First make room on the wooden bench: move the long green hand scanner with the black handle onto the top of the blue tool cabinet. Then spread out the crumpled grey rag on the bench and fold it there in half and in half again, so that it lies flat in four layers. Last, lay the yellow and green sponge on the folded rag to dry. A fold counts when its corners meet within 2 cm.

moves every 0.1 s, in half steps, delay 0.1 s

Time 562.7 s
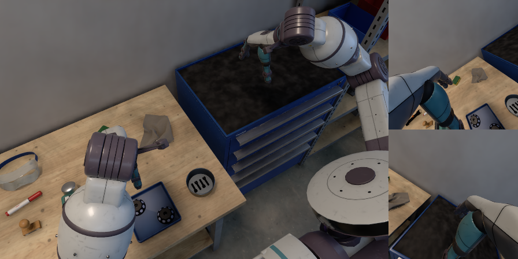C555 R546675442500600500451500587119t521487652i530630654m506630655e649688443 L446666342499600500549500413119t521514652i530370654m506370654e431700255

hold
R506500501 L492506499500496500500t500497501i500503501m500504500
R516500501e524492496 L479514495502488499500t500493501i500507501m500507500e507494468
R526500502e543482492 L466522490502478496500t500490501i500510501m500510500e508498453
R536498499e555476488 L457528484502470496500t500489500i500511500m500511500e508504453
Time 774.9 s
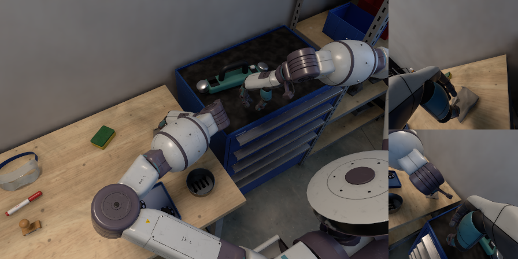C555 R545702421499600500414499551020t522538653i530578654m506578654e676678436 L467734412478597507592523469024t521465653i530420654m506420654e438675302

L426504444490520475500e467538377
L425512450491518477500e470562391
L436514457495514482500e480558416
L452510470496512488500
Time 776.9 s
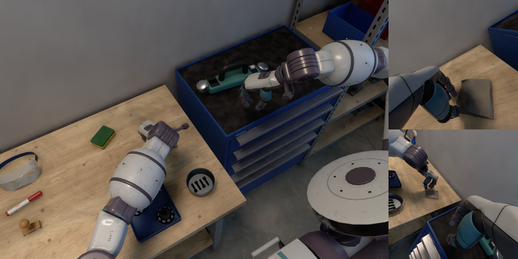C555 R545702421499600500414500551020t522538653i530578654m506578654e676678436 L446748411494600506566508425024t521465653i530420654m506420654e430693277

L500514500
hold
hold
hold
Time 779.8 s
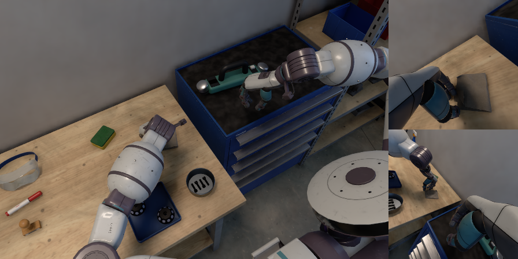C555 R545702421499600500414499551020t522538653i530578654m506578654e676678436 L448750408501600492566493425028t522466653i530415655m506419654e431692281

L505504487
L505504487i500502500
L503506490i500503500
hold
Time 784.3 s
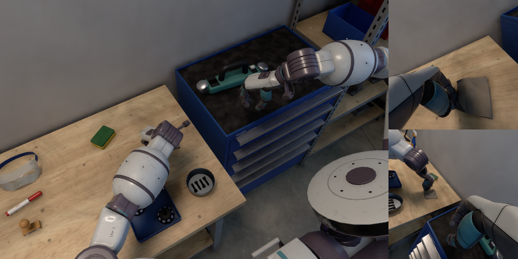C555 R545702421499600500414499551020t522538653i530578654m506578654e676678436 L449751406500600500578500437000t520447651i530433654m506434652e431693280

L500500500t502501500
L500498500t502507501i500496500m500493501
L498496501t501514502i500488501m500488501
Lt500517502i500485501m500486501
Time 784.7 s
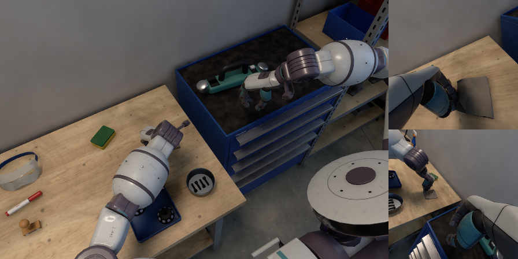C555 R545702421499600500414500551020t522538653i530578654m506578654e676678436 L449750406501600500578499437006t522454652i530429654m506426654e431693280

L500494500t500513501
hold
L500490500
L500474500500504500500
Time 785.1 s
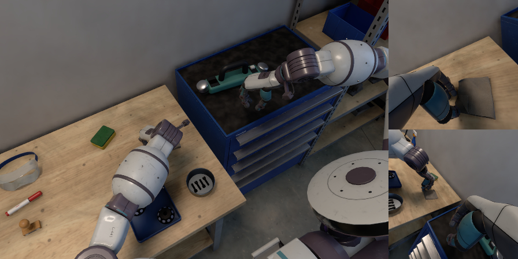C555 R545702421499600500414500551020t522538653i530578654m506578654e676678436 L449749406501600500578499437029t521467653i530417655m506417655e431692280

L499460496500508500500
L499458481500508500500
L497464465500510500500
L495470447500512500500e502498440
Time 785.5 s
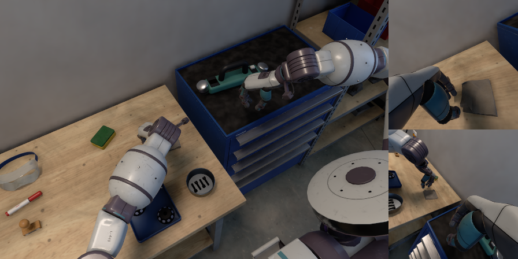C555 R545702421499600500414500551020t522538653i530578654m506578654e676678436 L449741402500600500574500432029t522467653i530417655m506417655e431691274

L493476439500510500500
L495482447500508500500
L497490465499506498500
L500496486
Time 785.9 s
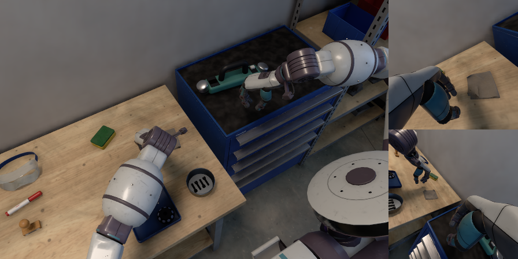C555 R545702421499600500414499551020t522538653i530578654m506578654e677678436 L448737391500600500569500428029t522467653i530417655m506417655e431693262

hold
hold
hold
L502510520500496500500t500497500i500504500m500504500
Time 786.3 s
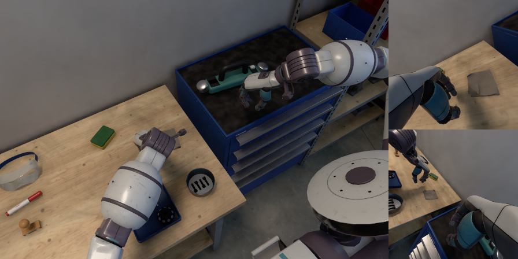C555 R545702421499600500414500551020t522538653i530578654m506578654e676678436 L448736391500600499569499428029t522467653i530417655m506417655e431693261

L504520544500490500500t500495500i500506500m500506500
L505526560500486500500i500506500
R500502503 L505528560500486500500t500496500m500504499e501486570
L504530541498490501500i500503499
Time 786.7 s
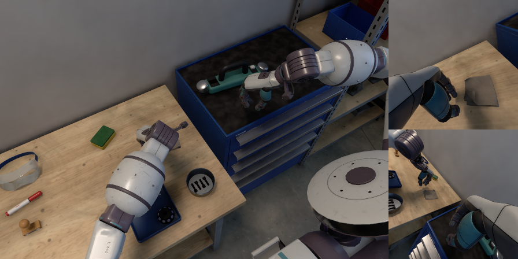C555 R545703421500600500414500551020t522538653i530578654m506578654e676678436 L449742402501600499575499434019t522462653i530423655m506422655e431691275

L505528521t500492498i500507498m500504499
L502530506501498502500t500499500i499500500m500501500
R499500498 L500530500t500497499i500502500m500501500
L500520500t500502501i500496501m500499501
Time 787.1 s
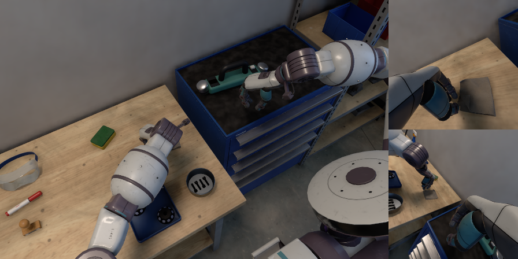C555 R545702421499600500414499551020t522538653i530578654m506578654e676678436 L449748405500600499577499436012t522458652i530426654m506425654e431692279

hold
Lm500499500
hold
R500500500
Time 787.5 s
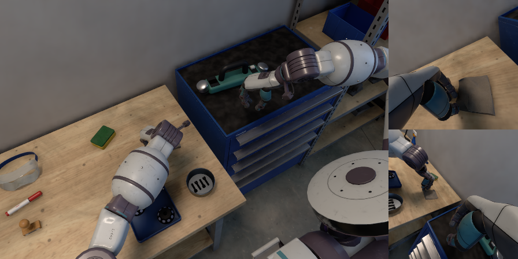C555 R545702421499600500414499551020t522538653i530578654m506578654e676678436 L450749405500600499577499436015t522460653i530424655m506424654e430693279

L499506498504500502500
L500512497505500504500
L500512497502500503500
L500508500
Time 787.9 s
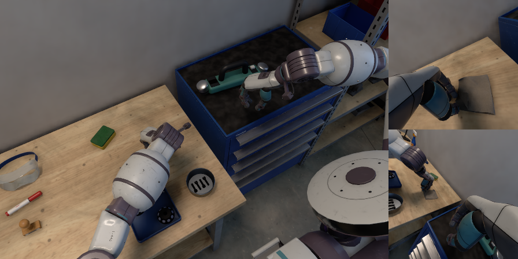C555 R545702421499600500414500551020t522538653i530578654m506578654e676678436 L449750404498600501577502436015t522460653i530424655m506424654e430694278

hold
hold
L502504499500496500500t500497500i500504500m500503500
L504504495500490500500t500496499i500503499m500501500
L505504494500484500500t501488497i500508498m500503499
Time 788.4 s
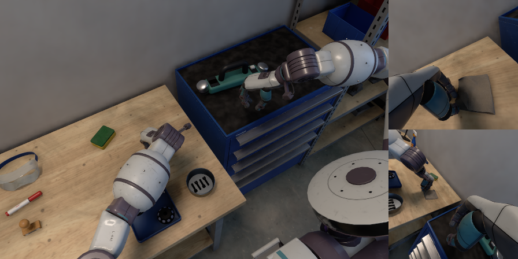C555 R545702421499600500414499551020t522538653i530578654m506578654e676678436 L450750404498600501578502438013t521458653i530425655m506425654e430694278

L505504494500480500500t502480494i499512496m500506498
L504504495498484501500t502485495i499509497m500505498
L502504499t501491497
Lt501495499m500501500
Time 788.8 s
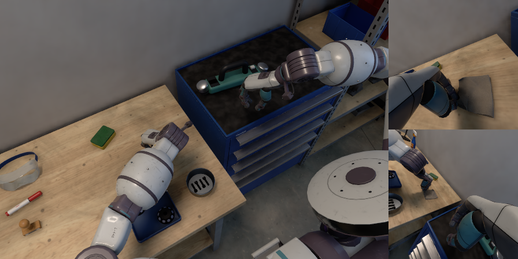C555 R545702421499600500414500551020t522538653i530578654m506578654e676678436 L451751403498600501585502447000t522447650i529431653m506430652e430694281

L500504500500500500500t501498500i500503499m500500501
Lt501500501i500502500m500499501
Lt501502501
Lt501503501i501501500
Lt500504501i501500500
Li500499501m500499501
L500500500t500504502
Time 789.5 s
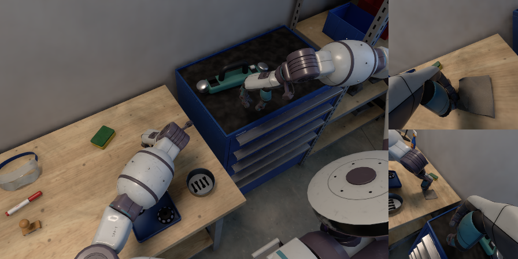C555 R545702421499600500414499551020t522538653i530578654m506578654e676678436 L451751403498600501585503447000t521448651i530431653m506430653e430694281

L500498500t500507502i500497501m500497501
L500498500t500510501i500493500m500495500
L500498500t500511501i500492500m500493500
L500496500t500510500
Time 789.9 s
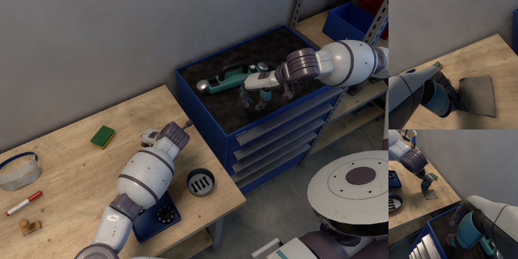C555 R545702421499600500414500551020t522538653i530578654m506578654e676678436 L451751403498600501585502447008t521456653i530427654m506426654e430694281

L500494500t500506501
L500490500500502500500t500502500
L498480501500506500500i500499500
L499466498499512498500
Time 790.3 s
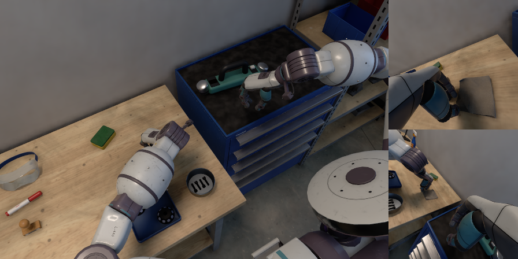C555 R545702421499600500414500551020t522538653i530578654m506578654e676678436 L451749403498600501584503446020t521463653i530422654m506422654e431693280

L498460490499516498500
L495462479499518498500
L490466461499520498500
L487470450498522497500
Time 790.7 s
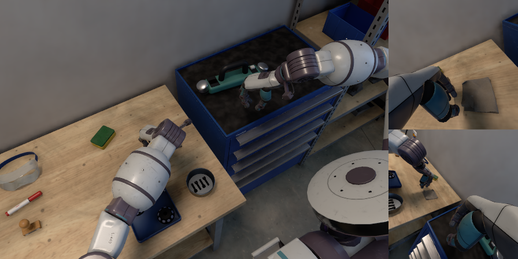C555 R545702421499600500414499551020t522538653i530578654m506578654e676678436 L450741400499600500577501436020t521462653i530422654m506422654e430693272

L489478454499518496500e503504434
L491486467500512497500
L497492485
hold
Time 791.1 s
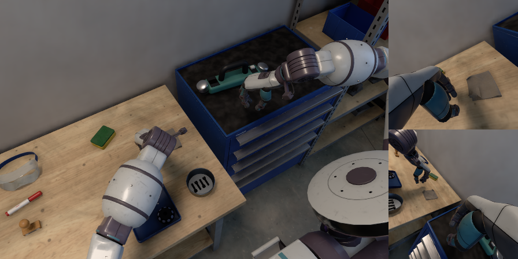C555 R545702421499600500414499551020t522538653i530578654m506578654e677678436 L448736391500600500569500428020t521462653i530422654m506422654e431694262

hold
hold
L499500498t500498500i500490500m500504500
Li500487501
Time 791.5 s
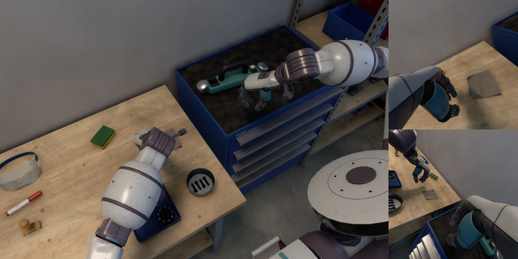C555 R545702421499600500414500551020t522538653i530578654m506578654e676678436 L448736391500600500569500428020t521462653i530422654m506422654e431694262

Li500482502
Li500482501
Li502482500
Li502482499
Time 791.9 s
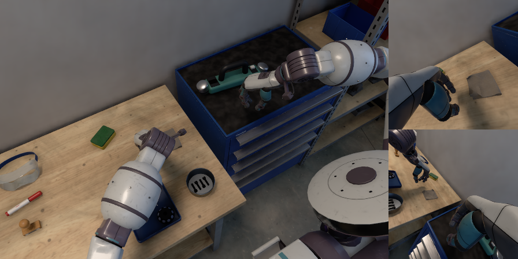C555 R545702421499600500414500551020t522538653i530578654m506578654e676678436 L448736391500600500569500428027t521461653i530400656m506425654e431694262

Li502482498
Li501482497
Li501483496
Li501483495
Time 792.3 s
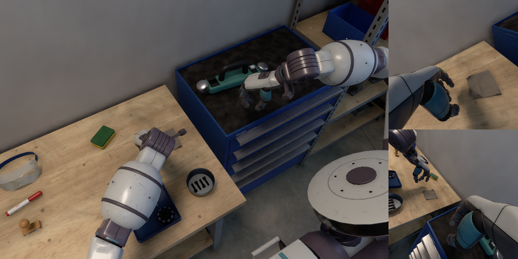C555 R545702421499600500414500551020t522538653i530578654m506578654e676678436 L448736391500600500569500428039t521461653i532377653m506425654e431694262

Li501483494
Li501483493
L501502502500502500500i501484492
L505504511500508500500i501484491
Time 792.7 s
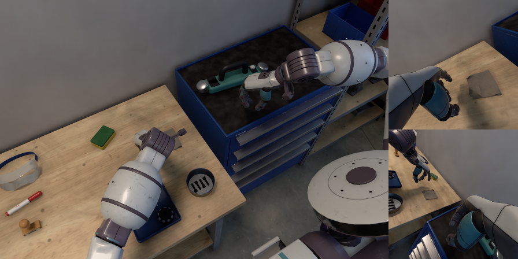C555 R545702421499600500414500551020t522538653i530578654m506578654e676678436 L448736391500600500569500427049t521461653i533356646m506425654e431694262

L510508525501514502500i501485490
L512512538504520502500i501486490
L515516546505524504500i501490492
L516516543505522504500
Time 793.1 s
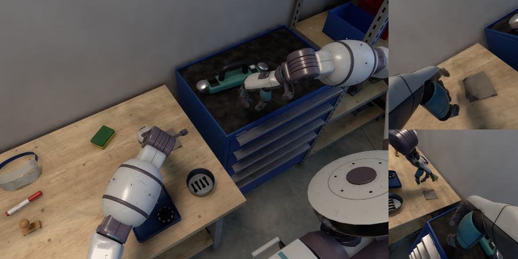C555 R545702421499600500414500551020t522538653i530578654m506578654e676678436 L450738397499600501560502420059t521461653i535337634m506425654e430694266

L514516537504520502500
L510516527503514500500
L507520520e499500513
L505522514e500498510
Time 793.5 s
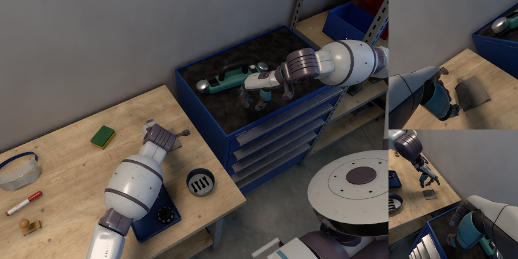C555 R545702421499600500414500551020t522538653i530578654m506578654e676678436 L452742405498600503549504413060t521461653i535333631m506425654e430695270

L504522512
L503514508
hold
hold
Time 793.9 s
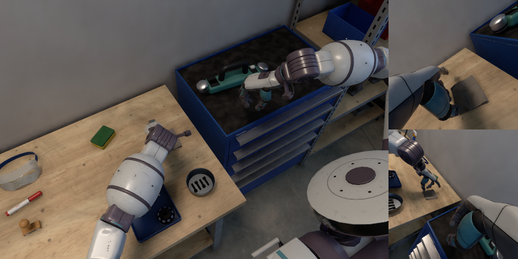C555 R545702421499600500414500551020t522538653i530578654m506578654e676678436 L453746407498600503549504413061t521461653i535333631m506425654e430695272

Lm500503500
hold
hold
hold
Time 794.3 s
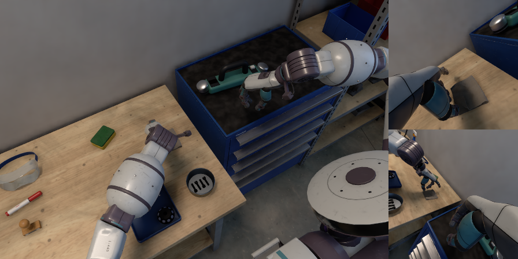C555 R545702421499600500414500551020t522538653i530578654m506578654e676678436 L453746407498600503549504413059t521461653i535333631m506428654e430695272

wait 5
L500502500
L501506502503500500500
L502510503
L504512502
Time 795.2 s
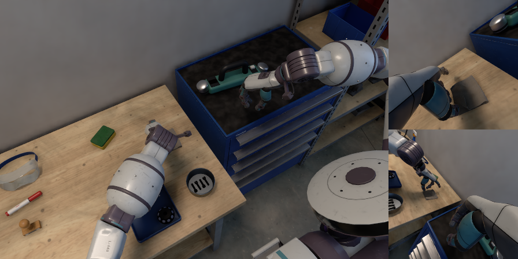C555 R545702421499600500414500551020t522538653i530578654m506578654e676678436 L453747407498600504549505413059t521461653i535333631m506428654e430696272

L502512503501500502500
L501510502
L500506500
L500504500
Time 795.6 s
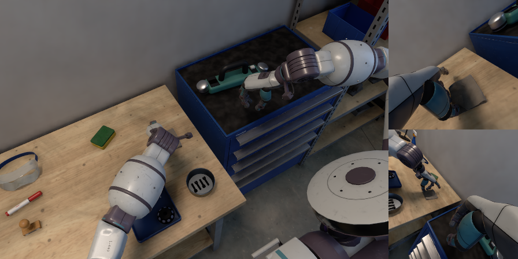C555 R545702421499600500414500551020t522538653i530578654m506578654e676678436 L454749408497600505549506413059t521461653i535333631m506428654e430697272

L500506500
L500506500
L500504500
L500504500
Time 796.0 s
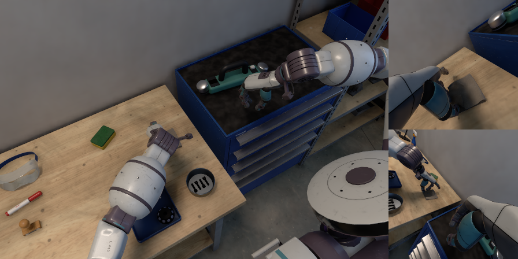C555 R545702421499600500414500551020t522538653i530578654m506578654e676678436 L454750408497600505549506413059t521461653i535333631m506428654e430697272

L500504500
L500506500
Lt501498500
L500500500t502495498
Lt503495498
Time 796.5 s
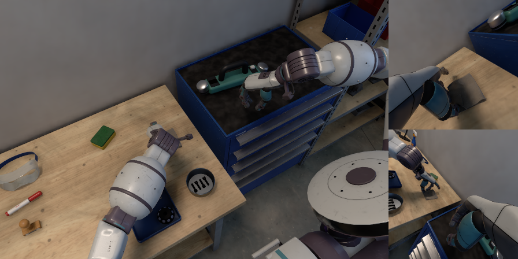C555 R545702421499600500414499551020t522538653i530578654m506578654e676678436 L454750407497600505549506413058t521460653i535333631m506428654e430697272

hold
Lt500502501
Lt499504502
Lt498504502
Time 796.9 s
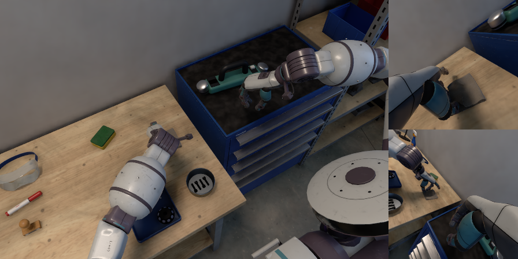C555 R545702421499600500414500551020t522538653i530578654m506578654e676678436 L454750407497600505549506413055t523457652i535333631m506428654e430697272

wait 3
L500502500t500501500
L498504501
hold
L500504500t500499499
Lt501498498
hold
hold
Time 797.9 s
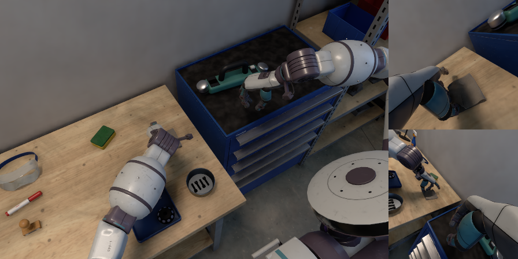C555 R545702421499600500414499551020t522538653i530578654m506578654e676678436 L454751408497600505549506413056t522458652i535333631m506429654e430697272

Lt500501501
L500502500
L500504500t499502502
L500506500
L500508500t500501501
L497510500t501500500
L497512500t501500499
hold
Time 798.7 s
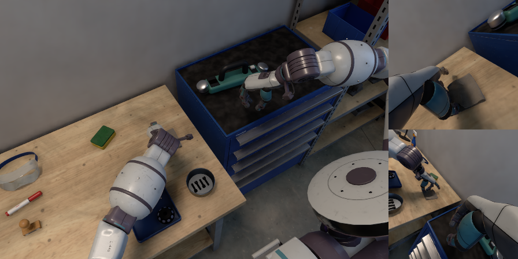C555 R545702421499600500414499551020t522538653i530578654m506578654e676678436 L454750407497600505549506413055t523457652i535333631m506429654e430698272

Lt500502499
Lt501500498
Lt501499499
Lt501496499
L500508500t499500501
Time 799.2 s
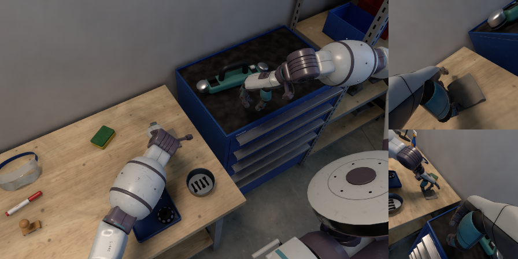C555 R545702421499600500414499551020t522538653i530578654m506578654e676678436 L454751408497600505549506413055t523457650i535333631m506430653e430698272

Lt499502502m501512492
Lt499503503m501512493
hold
Lt499505503m500503498
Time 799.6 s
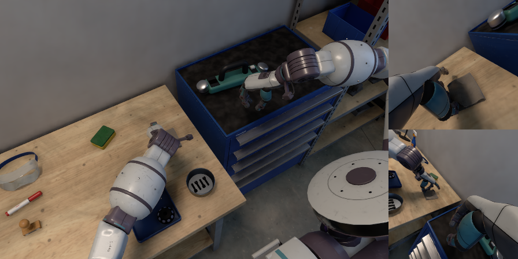C555 R545702421499600500414499551020t522538653i530578654m506578654e676678436 L454751408497600505549506413048t523455651i535333631m507440647e430698272

Lt499507502
Lt499509502
Lt498511501
Lt498512501
Lt498512501
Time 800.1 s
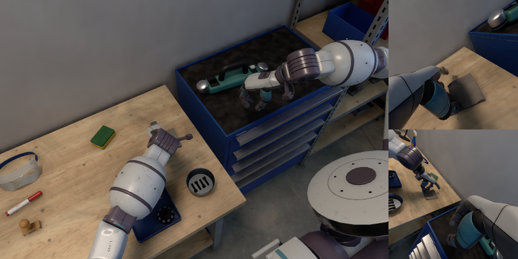C555 R545702421499600500414499551020t522538653i530578654m506578654e676678436 L454751408497600505549506413049t522457651i535333631m507442646e430698272

hold
Lt499507501
Lt500503501
Lt501498501
Lt502495501m499489507
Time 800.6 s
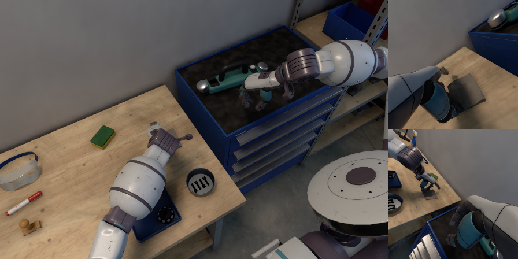C555 R545702421499600500414499551020t522538653i530578654m506578654e676678436 L454751408497600505549506413051t522459651i535333631m507442646e430698272

Lt502492501
Lt503491501m499490506
Lm500495503
Lt502498501
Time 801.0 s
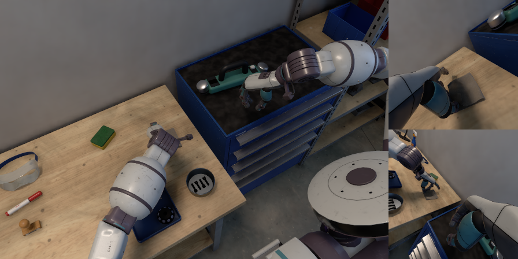C555 R545702421499600500414499551020t522538653i530578654m506578654e676678436 L454751407497600505549506413049t524451652i535333631m506430653e430698272

Lt500506500
Lt499513501
hold
Lt499513500
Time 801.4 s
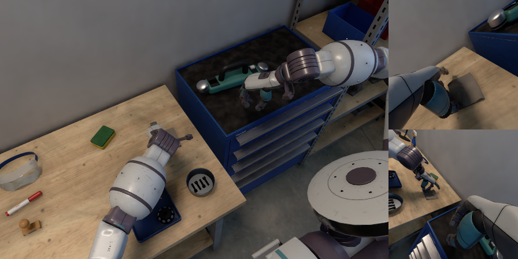C555 R545702421499600500414499551020t522538653i530578654m506578654e676678436 L454751408497600505549506413052t523454651i535333631m506429654e430698272

Lt499513500
Lt499512500
Lt500506500
Lt501498501
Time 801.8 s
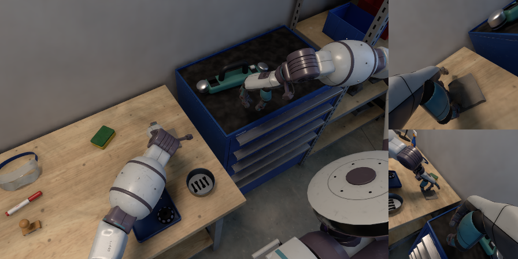C555 R545702421499600500414499551020t522538653i530578654m506578654e676678436 L454751408497600505549506413061t523463650i535333631m506430653e430698272

Lt500504502
Lt500490502
Lt499493503
Lt498494503
Lt498492501
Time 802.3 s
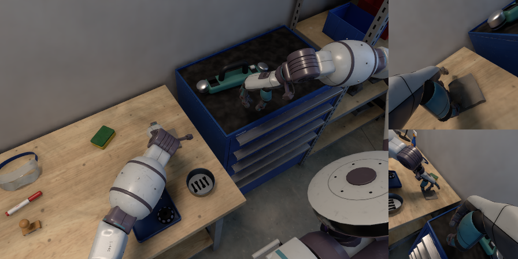C555 R545702421499600500414499551020t522538653i530578654m506578654e676678436 L454750407497600505549506413056t522457653i535333631m506429654e430697272

Lt500486498
Lt501478494
Lt501481494
Lt500494497
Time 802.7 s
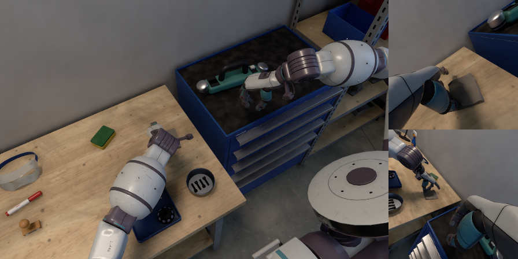C555 R545702421499600500414499551020t522538653i530578654m506578654e676678436 L454751407497600505549506413040t522442651i535333631m506429654e430698272

Lt500505500
Lt500510502
Lt500510503
Lt500508502
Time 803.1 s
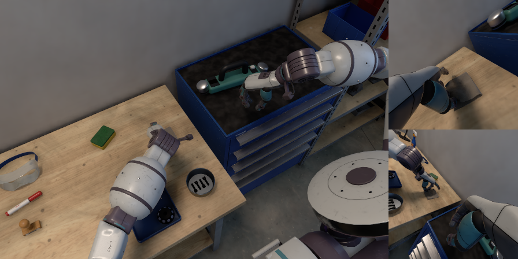C555 R545702421499600500414499551020t522538653i530578654m506578654e676678436 L454751408496600505549506413042t522444650i535333631m506430653e430698272

Lt500507502
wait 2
L499506498
L499500498
L500496500
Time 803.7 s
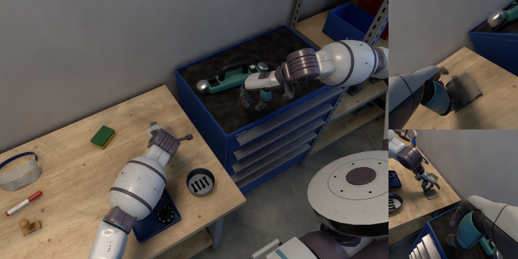C555 R545702421499600500414499551020t522538653i530578654m506578654e676678436 L454751408497600505549506413045t523447651i535333631m506430653e430698272

L500492500
L500492500
hold
hold
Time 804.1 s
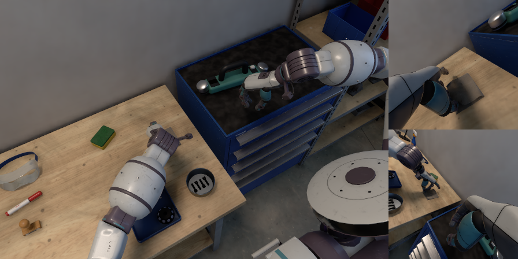C555 R545702421499600500414500551020t522538653i530578654m506578654e676678436 L454750407497600505549506413049t522451652i535333631m506429654e430697272

hold
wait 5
L500480500499494498500t499521500i497542522m500484500
L499458498497490500500t499521501i495571525
L496450491496486498500i495570518m500486500
